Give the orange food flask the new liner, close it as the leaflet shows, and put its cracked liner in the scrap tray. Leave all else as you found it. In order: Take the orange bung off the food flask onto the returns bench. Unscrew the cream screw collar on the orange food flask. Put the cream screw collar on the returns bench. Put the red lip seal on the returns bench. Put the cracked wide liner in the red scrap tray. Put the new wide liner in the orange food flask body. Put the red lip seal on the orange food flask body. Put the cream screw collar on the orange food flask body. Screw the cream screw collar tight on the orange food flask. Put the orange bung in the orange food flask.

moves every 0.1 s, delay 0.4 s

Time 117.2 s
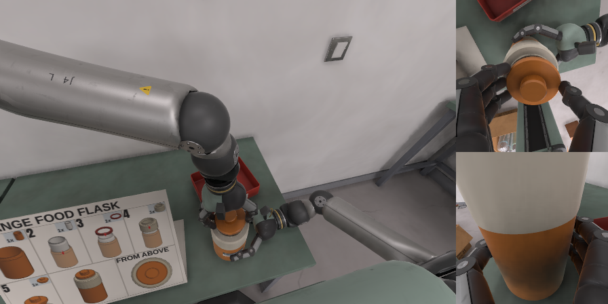C547 R501648300405509471470500596094t500441645i523552647m500553647r477553647e614615265 L501613299510600499599490491074t500548645i523462646m500457647r477463647e423517295

L501507498500500503500
L500508498500500501500
L499507498
L500506498
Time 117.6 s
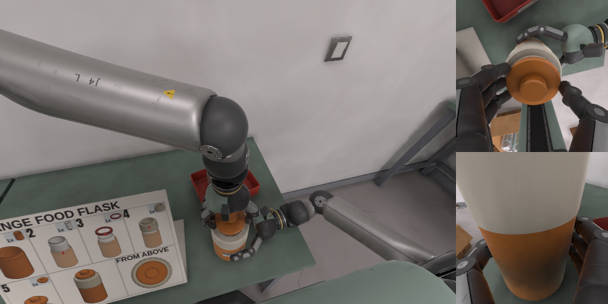C547 R501648300405509470470500596094t500441645i523552647m500553647r477553647e614615265 L501614300502600500600498490074t500548645i523462646m500457647r477463647e430516296

L501506499
hold
hold
R498499499 L500501499
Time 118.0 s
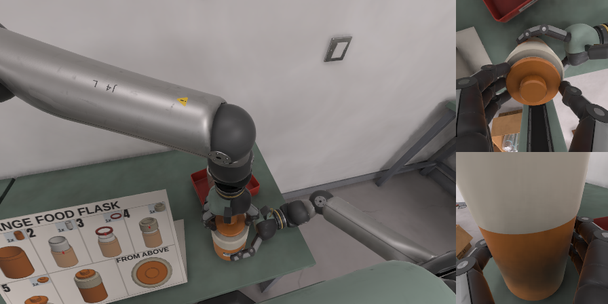C547 R501648300405509471470500596094t500441645i523552647m500553647r477553647e614615265 L501617300499600500600501491074t500548645i523462646m500456646r477463646e433517297

R498500498 L500498499
L500496499
L500495499t500480498i500510499m500515499
hold
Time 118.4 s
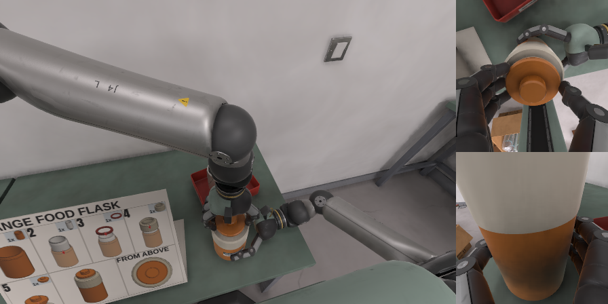C547 R501648301405509471470500596094t500441645i523552647m500553647r477553647e614615265 L501617300499600500600501491074t500547645i523462646m500456646r477462646e433517297

hold
hold
R499499499t500518501i500492500m500491500r500491500 L500499499t500489500i500505500m500508500r500506500
R499499499t500499500i500500501m500500501r500500501 L500500499t500501500i500501500m500501500r500501500
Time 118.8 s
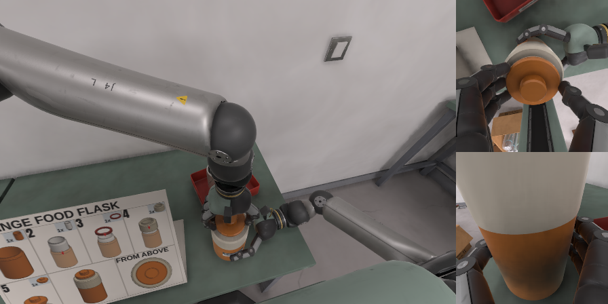C547 R501648300405508470470500596094t500441645i523552647m500553647r477553647e614615265 L501616299499600500600501491074t500547645i523462646m500456646r477463646e433516297

R499498499i500501500m500501500r500501500 L500500499i500499500m500499500r500499500
hold
Rt500500501i500501500m500501500r500501500 Lt500501500i500499500m500499500r500499500
Rt500499500 L499499498i500499500m500499500r500499500
Rt500496500i500505500m500505500r500505500 L499493498t500505500i500495500m500495500r500495500
R501500499t500494500i500508500m500508500r500508500 L499485499t500508500i500486500m500491500r500486500
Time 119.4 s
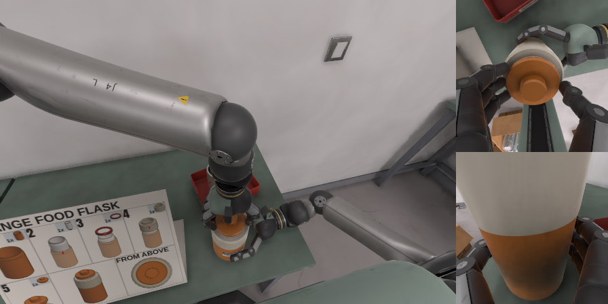C547 R501648300405508471470500596098t500439645i523554647m500554647r477555647e614615265 L502616300499600500600501491077t500549645i523461647m500455647r477462646e433516297

R508499501t500492500i500511500m500511500r500510500 L499478499t500510500i500484500m500489500r500480499e498485492
R517497503t500492500i500512500m500512500r500511500 L498474498t500512500i500485500m500489500r500482500
R526495506t500491500m500512500r500511500 L497471496t500510500i500488500m500489500r500487500
R532494509t500494500i500508500r500508500 L494470493t500513500i500489500m500489500r500491500e493477485
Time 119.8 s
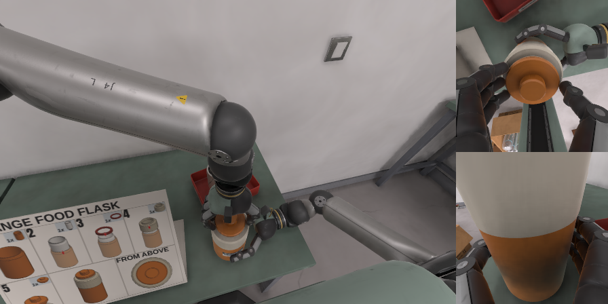C547 R501647300405508470470500596100t500437645i523555647m500556647r477556647e614615265 L502615300500600500600500490080t500550645i523459647m500453647r477459646e433516296

R535492510t500496500 L491472489i500491500m500491500r500493500e491472480
R537490510 L488474484m500495500e487478482
R533485508i500501500 L487478483t500502500m500499500e485486487
R528479507 L487481485
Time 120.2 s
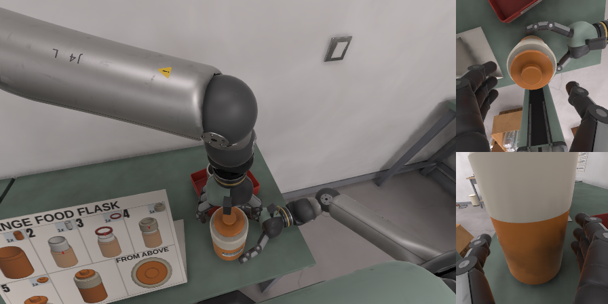C547 R508646302405509471471500596124t500428645i523569647m500570647r477569647e618611265 L501604299500600500600500490104t500562645i523441647m500440647r477439647e430509293

R522479505 L490486488t500499500
R515483504 L493491491
R508490502 L497495495
L499498498
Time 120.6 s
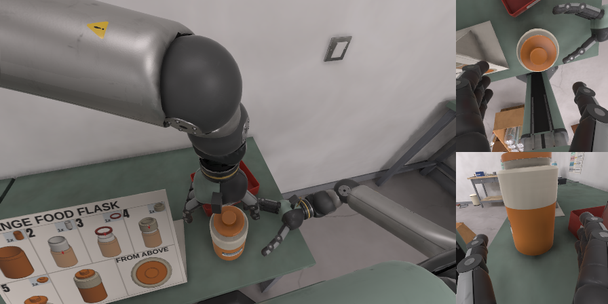C547 R523642307405509471471500596126t500424645i523574647m500574647r477574647e625602266 L497593294500600500600500491122t500571645i523432647m500431647r477432646e425499285

hold
hold
hold
hold
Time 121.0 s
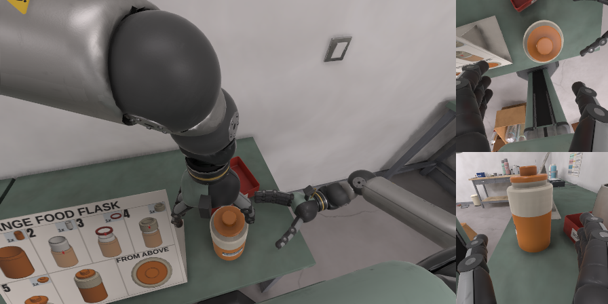C547 R531635309405509471471500596126t500424645i523574647m500574647r477574647e629596266 L494589290500600500600500491120t500570645i523432647m500432647r477432646e421497282

hold
R500500499 L498500498
hold
L499499499
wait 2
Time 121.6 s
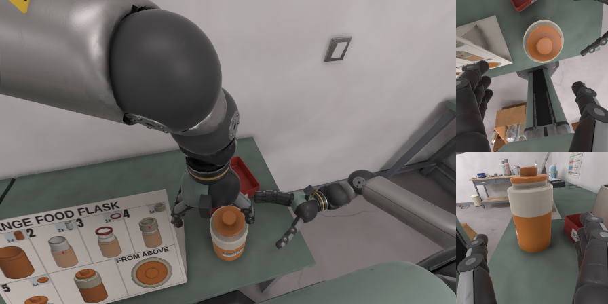C547 R531635309405509470470500596126t500424645i523574647m500574647r477574647e629596266 L494589290500600500600500490120t500570645i523432647m500432647r477432646e421497282

hold
hold
hold
hold
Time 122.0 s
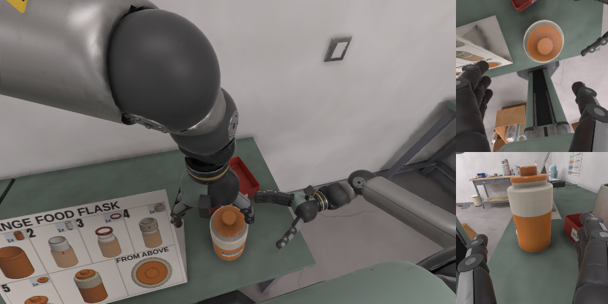C547 R531635309405509470470500596126t500424645i523574647m500574647r477574647e629596266 L494589290500600500600500490120t500570645i523432647m500432647r477432646e421497282

hold
hold
hold
hold
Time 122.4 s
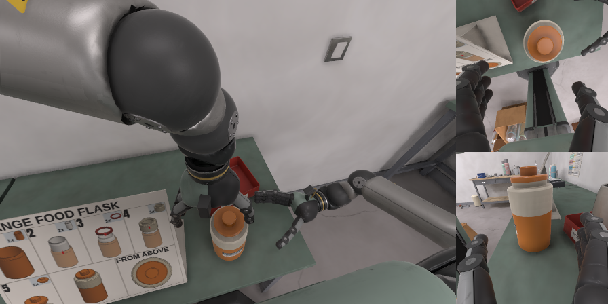C547 R531635309405509470470500596126t500424645i523574647m500574647r477574647e629596266 L494589290500600500600500490120t500570645i523432647m500432647r477432646e421497282

done
